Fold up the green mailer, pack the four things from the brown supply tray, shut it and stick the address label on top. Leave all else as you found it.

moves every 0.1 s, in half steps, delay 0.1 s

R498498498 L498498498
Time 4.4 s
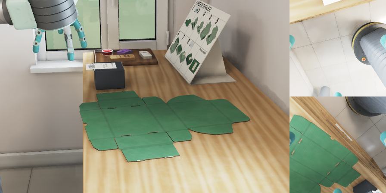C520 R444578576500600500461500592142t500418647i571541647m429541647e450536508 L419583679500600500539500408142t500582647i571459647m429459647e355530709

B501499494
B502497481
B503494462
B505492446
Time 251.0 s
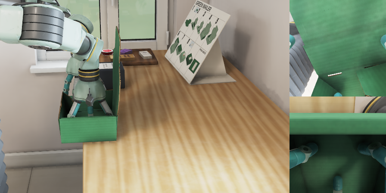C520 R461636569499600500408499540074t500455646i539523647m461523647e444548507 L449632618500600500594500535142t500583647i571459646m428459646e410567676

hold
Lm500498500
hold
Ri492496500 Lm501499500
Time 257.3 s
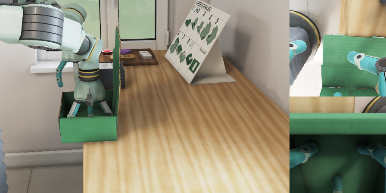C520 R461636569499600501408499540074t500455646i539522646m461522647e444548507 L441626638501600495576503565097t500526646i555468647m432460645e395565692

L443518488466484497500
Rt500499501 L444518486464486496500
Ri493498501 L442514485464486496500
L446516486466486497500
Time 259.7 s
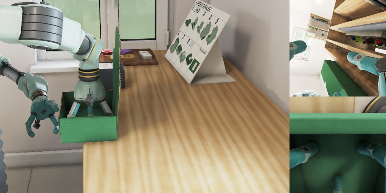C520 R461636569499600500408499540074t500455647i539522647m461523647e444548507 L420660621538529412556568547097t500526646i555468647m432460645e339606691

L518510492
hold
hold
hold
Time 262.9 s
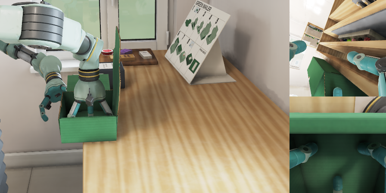C520 R461636569499600500408499540074t500455647i539522647m461523646e444548507 L431648626532547418543570557089t500527646i555468647m441466646e351595699

L504470501522500521500m500500501
L506470499520500521500m506504502
Rm495502501 L508470500520500523500m510506501
L511470498520498521500m509505500
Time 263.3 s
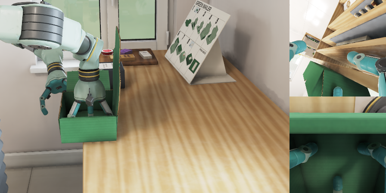C520 R461636569499600500408499540074t500455647i539522647m461523646e444548507 L432643627526560424535567565087t500526646i555468647m444468648e357586703

L513470499522496521500m505502498
L513472495522494521500m499498497
L516474493520494521500m492493496
L516474493520492521500m485489496
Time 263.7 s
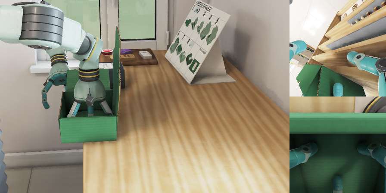C520 R461636569499600500408499540074t500455647i539522647m461523646e444548507 L433639627520571433525562574081t500527646i555468647m452473646e363581703

L520474494520492519500m482487496
L522474493522492519500m487490497
Ri498500500 L527474490523492517500m494495500
L528474492523492517500m503502504
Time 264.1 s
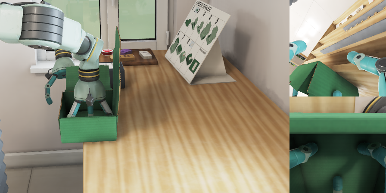C520 R461636569499600500408499540074t500455647i539522647m461523646e444548507 L436635627514581443515556582093t500527646i555468647m437463643e371579702

Ri498500501 L531474490521492517500m506504505
L533476491521490517500
L533476489521490515500
Rm495501502 L533478489520490513500m502500502
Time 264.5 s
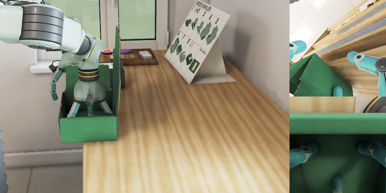C520 R461636569500600500408500540074t500455646i539523646m461523646e444548507 L441632626509588453505546588088t500526646i555468647m443468648e381576698

L536478487518490510500m502500502
L536480487516490510500m502501502
L538482486516490510500m502501502
Rt500499501 L536482485517490508500m502500501
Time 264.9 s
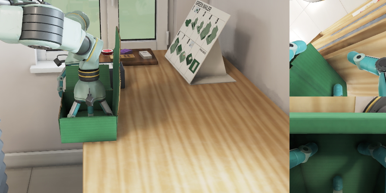C520 R461636569500600501408499540074t500455646i539522646m461523647e444548507 L447629625506593463497537593085t500527646i555468647m447470651e390572694

L534482487515492507500
L529484488513492505500
Rm494501501 L523488491509494504500
hold
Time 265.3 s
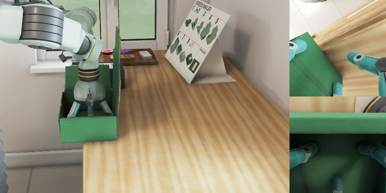C520 R461636569500600501408500540074t500455647i539522646m461523647e444548507 L452626623503596471491529595084t500527646i556469647m449470652e398569688

Rt500499500 Li498498499
Li498497499
Li497496499
Li499495500
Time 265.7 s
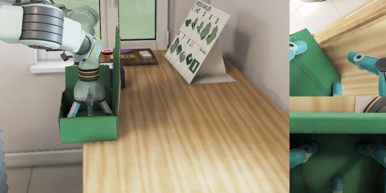C520 R461636569500600500408500540074t500455647i539522646m461523647e444548507 L454626623503596473489528596083t500527646i554469646m448470651e401568687

hold
Li502497501
Li503499501
Ri498500502 L501498496i504502501
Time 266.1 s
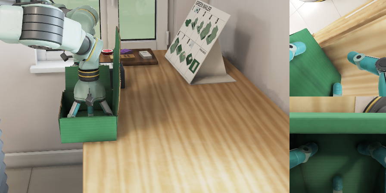C520 R461636569500600501408500540074t500455647i539522646m461523647e444548507 L454626623503596473490528596084t500527646i554466647m448470651e401568687

Li504504501
Li502505500
Rm494501501 Li499504499
Li497500498
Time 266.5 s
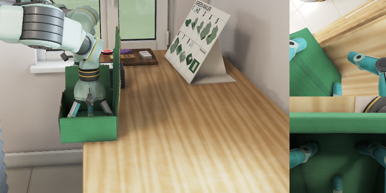C520 R461636569499600500408499540074t500455647i539522647m461522647e444548507 L454626622503596473489528596085t500527646i558471648m448470652e401568686

Li496496497
Li497495499
Ri499501501 L500496498i498492500
Rm493502501 L500492498i500491501
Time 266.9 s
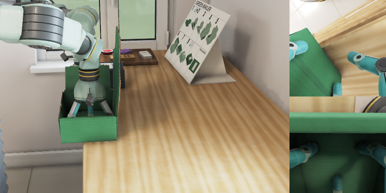C520 R461636569499600500408499540074t500455647i539522647m461522647e444548507 L454626622503596473489528596083t500527646i554470645m448470651e401568686

L501484496498500500500i500492501
Rt500500499 L501478496i502495501
L501472496496500501500i504499501
L501470496496500501500i505504501
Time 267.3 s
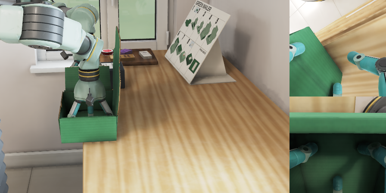C520 R461636569499600500408499540074t500455646i539522647m461522647e444548507 L454623622504596472490528595085t500527646i554464647m448470651e401568687

Rt500500501 L501470496494500501500i504508500
Rt500500501i499501501 L499470494492500498500i502509498
L499470494490500498500i500504497
L499470494490500498500i497498499
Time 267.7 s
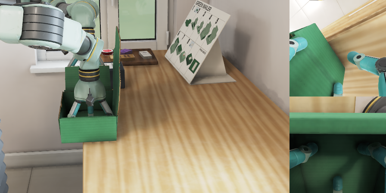C520 R461636569499600500408499540074t500455646i539523647m461523646e444548507 L454619622503595468490532594084t500527646i558473647m448471652e401566687

L499470494488500499500i497495500
L502472490488500499500
L503474488486500499500
L504478482486500499500i500499500
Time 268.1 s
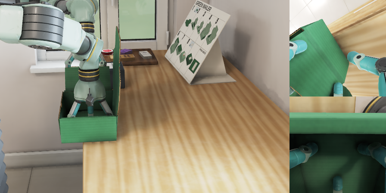C520 R461636569500600500408499540074t500455647i539523646m461523646e444548507 L454614620504592462490538592083t500527646i555469646m448471652e399565689

L504484480486500499500
Rm493501501 L503490476486500499500
L504496474486500497500
L505500470486500497500
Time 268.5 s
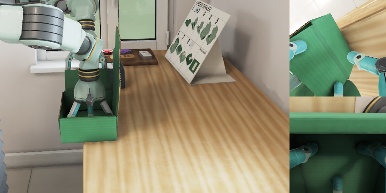C520 R461636569500600500408499540074t500455647i539523646m461523646e444548507 L455611617505589455490545589083t500527646i555469646m449473652e399567689

L503502470488502497500m499497500
L503506470488502499500
L502510472488502499500
L502514472488500499500
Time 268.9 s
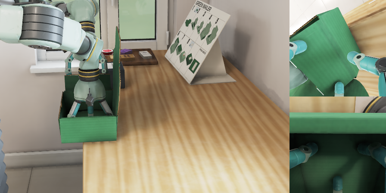C520 R461636569500600500408499540074t500455647i539523646m461523646e444548507 L455612613506586449490552585082t500527646i555469646m448474652e399570688

Ri500501501 L501520476490500500500
L501522478492500498500
L500524482496502499500
L501524486500502500500
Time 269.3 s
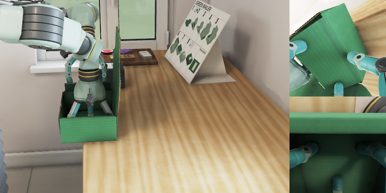C520 R461636569500600500408500540074t500455647i539523646m461523646e444548507 L456615609507582444491557582083t500527646i555469646m448472652e398574687

L500522490506502501500
L500518492512500503500
L500514492518500504500
L500512492520500504500
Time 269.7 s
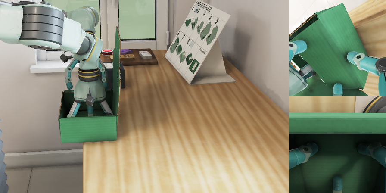C520 R461636569500600500408500540074t500455647i539523646m461523646e444548507 L456618608507584446491554583084t500527646i555469646m447470651e399576685

Ri500501502 L502510492520502504500
L501508494516500501500
L501506496512500503500
L501504496506500501500
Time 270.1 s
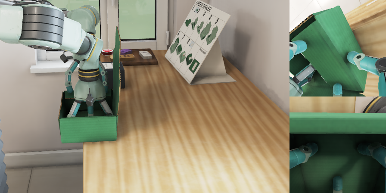C520 R461636569500600500408499540074t500455647i539523646m461523646e444548507 L456620607506589455490545589085t500527646i555469646m447469651e403573683

hold
L500500498
hold
hold
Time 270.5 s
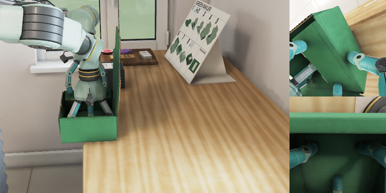C520 R461636569499600500408499540074t500455647i539523647m461523646e444548507 L456620607505590456490544589085t500527646i555469646m447469651e403573682

L500502498504500501500
L502504498508500502500
L501506496512500503500
L501508496514500503500
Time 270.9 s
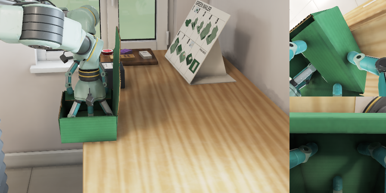C520 R461636569499600500408499540074t500455647i539523647m461523646e444548507 L456621607505591458490542590085t500527646i555469646m447469651e404572682

Ri501501501 L501508496516500503500
L500508498516500503500
Rm493501502 L501510496518500502500
L501510496518500502500
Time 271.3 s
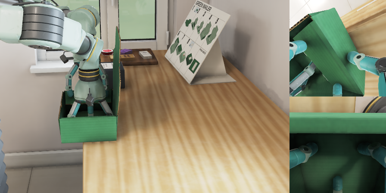C520 R461636569500600500408499540074t500455647i539523646m461523646e444548507 L456622607504594466490534593085t500527646i555469646m447469651e407570679

L501510494518500502500
L501512496518500504500
L501514496518500504500
Rm493501501 L498514498518500504500
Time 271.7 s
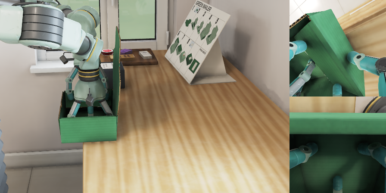C520 R461636569500600501408499540074t500455647i539523646m461522647e444548507 L456624606504597475489525596085t500527646i555469646m447468651e410568676

L498516498518500504500
L498516498518500504500
L500516498518500504500
L500516498518500504500
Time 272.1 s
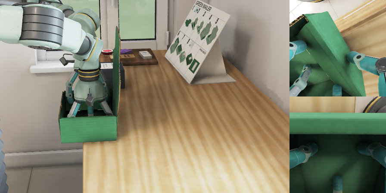C520 R461636569500600501408499540074t500455647i539523646m461523647e444548507 L456626606502599485489515598086t500527646i555469646m446468651e413566672

L498516500518500504500
L498516500518500504500
L500512500514500503500
L500510498512500503500
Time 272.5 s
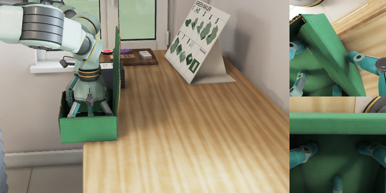C520 R461636569500600501408499540074t500455647i539523646m461523647e444548507 L456629606501600495489506599086t500527646i555469646m446468651e416565668

L500506500
hold
hold
Ri502500502
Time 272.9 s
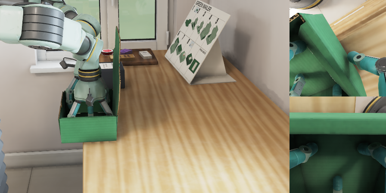C520 R461636569500600501408499540074t500455647i539523646m461523647e444548507 L456630606500600498489502599085t500527646i555469646m447468651e418564666

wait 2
L500502502t500495500i495503500m491496495
L500504502
L499506506t500495500i495503500m493497496
L501506506502500500500t500501500i494504500m500501498
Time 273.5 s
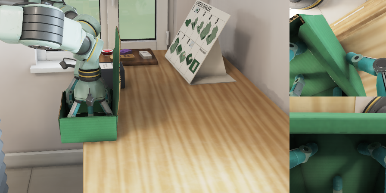C520 R461636569499600501408499540074t500455647i539522647m461522647e444548507 L456630606500600498489502599086t500523647i553469646m440465647e418564666

Rm493501500 L500508508t500501500m503502500
L500508508m504503500
L500508508502500498500i494504501m504503500
L498508510i494504501m504503500
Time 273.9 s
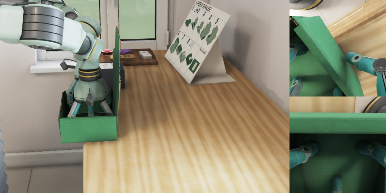C520 R461636569499600500408499540075t500455647i539522647m459523646e444548507 L456631608500600499489501599083t500523647i551470646m443467647e417565666

L498506508m504502500
Rm496501501 L498506508502500500500i495504500m505502500
Ri502501501m497501501 L499502504i496504500m504502500
Lm504503500
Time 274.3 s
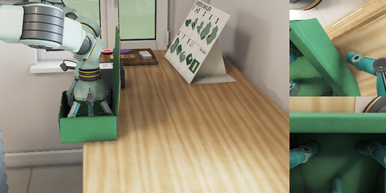C520 R461636569499600500408499540075t500455647i539522647m459523646e444548508 L456633609500600500489500599077t500523647i547471646m447469647e417565667

Rt500500499m498501501 L500498500i496504500m504503500
L502496500m504503500
Rt500499500 Li496504500m505503500
Rm499501502 L500496500i496504500
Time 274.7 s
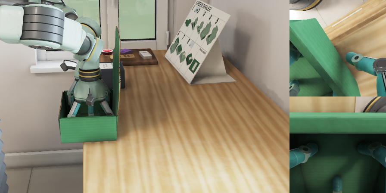C520 R462636569499600501408499540075t500455646i539523646m459523646e444548507 L456632609500600500489500599073t500523647i546472646m451471646e417565666

Rt500500501 Lm504503500
Rm499500501 Li496504500m504503500
Rm500500501 Lm504503500
Ri501500502 Li496504500m504503500
L498496502m504503500
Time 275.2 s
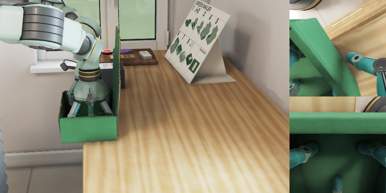C520 R462636569500600501408499540075t500455647i540523646m459523647e444548507 L456632609500600500489500599069t500523647i544473646m455473646e417565666

Rm501500501 Li500501500m504504500
L500496502i501501500
Lt500494498i492506500m508506500
Lt500482492i475516495m524515495
Rm502500501 Lt500472484i461525485m538524486
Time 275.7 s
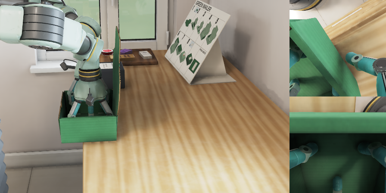C520 R462636569499600501408499540075t500455647i540523647m459523647e444548507 L456632609500600500489500599066t500522646i543473646m457473647e417565666

Rt500499500 Lt500473484i461525481m539525482
Lt500473485i470524482m530523483
Rm503500500 L499500504t500471484i480521487m520521487
Lt500472485i488516492m512516492
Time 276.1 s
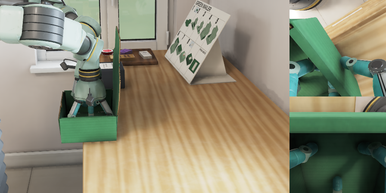C520 R462636569499600501408499540075t500455647i540522647m460523647e444548507 L456632609500600500489500599014t500510642i509486637m490486638e417565667

Ri499501501 Lt500473484i490513494
Li490514493m510514493
Lt500473481i489515491m511514491
hold
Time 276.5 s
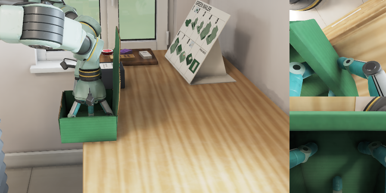C520 R462636570499600500408499540075t500455647i540522647m460522647e444548508 L456631610500600501489499599007t500507645i506488638m493488638e417564667

Ri498501502m503500501
hold
Rt500500501i497502502
Lt500473479
Rt500501500i497502501
hold
Rm504500500
Ri496502501
hold
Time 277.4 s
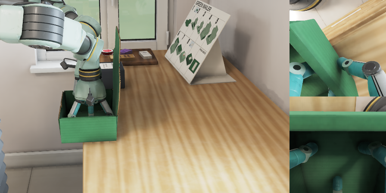C520 R462636570499600500408499540075t500455647i540523647m460523647e444548507 L456631610500600501489499599007t500506644i506487638m493487639e417564667

hold
hold
Ri495502501
hold
Rm505500500
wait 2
Ri494501501
hold
Rm506500500 Lt500485491i494507496m506507496
L499504494t500501500i499500500m501500500
L499506494t500502500i501499500m499499500
Rt500499500i493501500 Lt500502500i502499500m498499500
Lt500502499i503498500m497498500
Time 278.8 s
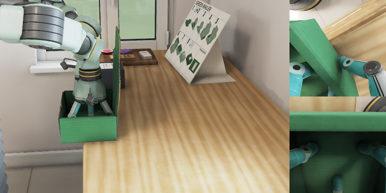C520 R462636570499600500408499540075t500455647i540523647m461523646e444548508 L456632610500600501489499599010t500509645i506487639m493487639e417565667

L499502496t500512500i510497503m490497503
Rm505499500 Lt500525500i522493506m478493506
Lt500534501i531489507m470489507
Ri493501501 Lt500523501i525492505m476492504
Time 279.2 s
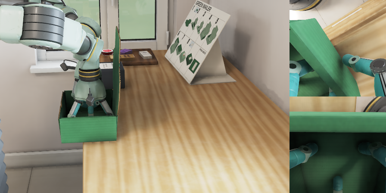C520 R462636570500600500408499540074t500455646i540523646m461523646e444548507 L456632609500600500489500599030t500522645i516483642m483483642e417565666

Li514496502
Ri492501501 Li503500500m496500500
Li499501500m501502500
Rm505499501 Li499501500m501502500
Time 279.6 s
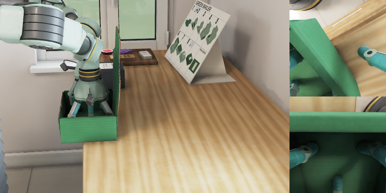C520 R462636570500600500408499540074t500455646i540523646m461523646e444548507 L456632609500600500489500599075t500545646i539476646m460476646e417565666

hold
L500496500
L500488500
L498476500
L498458498
